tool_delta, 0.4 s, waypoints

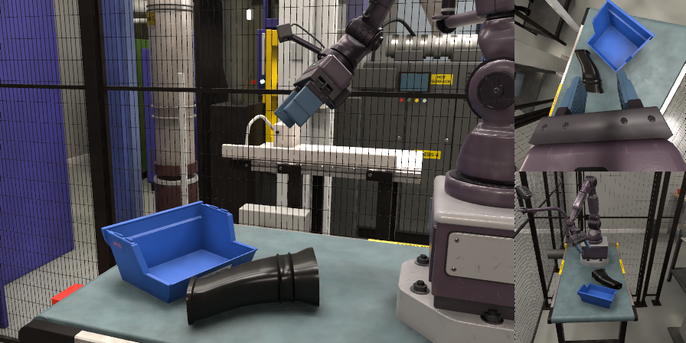R 56 83 788, -67 69 -27, -21 17 96, 50. Camera 1186, 0 22 98, 100 0 0

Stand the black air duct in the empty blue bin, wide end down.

R482462589501472485524
